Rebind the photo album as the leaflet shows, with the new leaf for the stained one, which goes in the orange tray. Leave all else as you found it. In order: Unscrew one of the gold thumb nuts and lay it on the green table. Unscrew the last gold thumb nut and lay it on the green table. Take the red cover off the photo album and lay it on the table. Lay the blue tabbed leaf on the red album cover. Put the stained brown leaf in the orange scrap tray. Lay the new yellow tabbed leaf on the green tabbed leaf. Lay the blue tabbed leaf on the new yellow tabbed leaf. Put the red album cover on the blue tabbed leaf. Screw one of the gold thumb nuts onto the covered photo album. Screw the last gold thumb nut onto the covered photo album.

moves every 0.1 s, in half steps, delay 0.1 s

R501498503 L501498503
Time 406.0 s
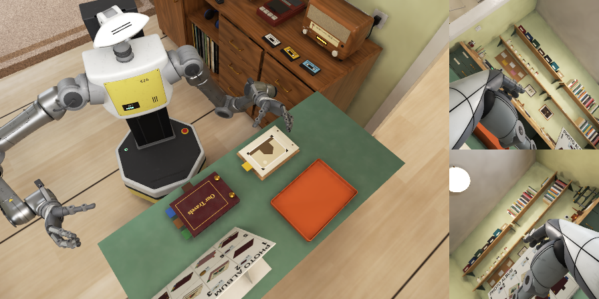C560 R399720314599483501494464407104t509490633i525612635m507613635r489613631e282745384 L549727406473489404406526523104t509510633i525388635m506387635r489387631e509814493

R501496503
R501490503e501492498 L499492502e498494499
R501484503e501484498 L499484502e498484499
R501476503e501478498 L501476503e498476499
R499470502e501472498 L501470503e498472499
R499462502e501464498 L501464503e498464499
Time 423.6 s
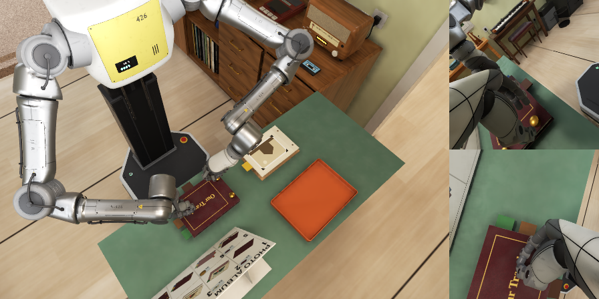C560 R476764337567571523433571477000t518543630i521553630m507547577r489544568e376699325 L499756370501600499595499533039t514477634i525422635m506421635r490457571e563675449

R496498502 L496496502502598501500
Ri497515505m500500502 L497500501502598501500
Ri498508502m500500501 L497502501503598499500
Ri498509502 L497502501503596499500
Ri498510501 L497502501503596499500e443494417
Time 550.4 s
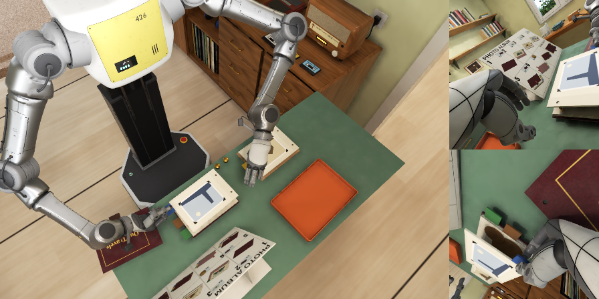C560 R456761336580487558514599504000t518544631i518558632m507549568r489547560e343712350 L529747361493594467518534592036t514476634i526424635m507423635r489456571e564682480

R501478503499500497500t505539475
R501474503499500502500t505539475
R499474502499500504500t505539475
R499478502499500504500t505539475
R499488502t505539475
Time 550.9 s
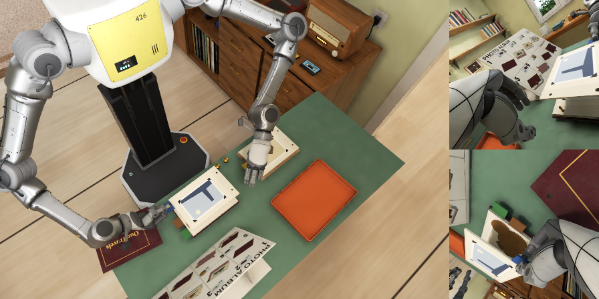C560 R456755336580486558515599504000t518544631i518558632m507549568r489547560e340710350 L529747361493594467518534592036t514476634i526424635m507423635r489456571e564682480

Rt505539475
Rt505539475
Rt505539475
R497498501t505539475
R487498498500502500500t505539475
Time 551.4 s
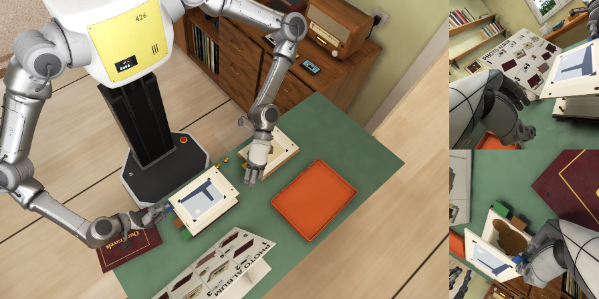C560 R456754336580487558514599504000t518544631i518558632m507549568r489547560e340709349 L529747361493594467518534592036t514476634i526424635m507423635r489456571e564682480

R472498495500506500500t505539475
R446500490501512498500t505539475
R423502486501518498500t505539475
R406500481501522498500t505539475
R400500480499522497500t505539475
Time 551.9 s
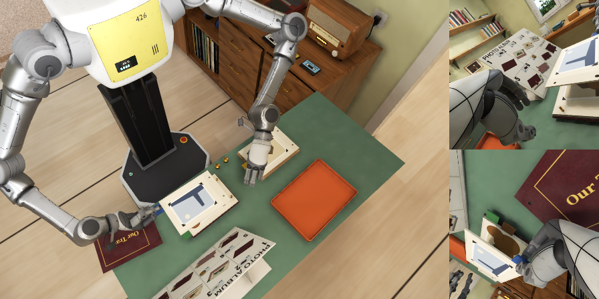C560 R445754333585487551513599503000t518544631i518558632m507549568r489547560e330707354 L529747361493594467518534592036t514476634i526424635m507423635r489456571e564682480

R398502479501524498500t505539475
R399504477501524498500t505539475
R399502477501524498500t505539475
R400502480501524498500t505539475
R399502481499524497500t505539475
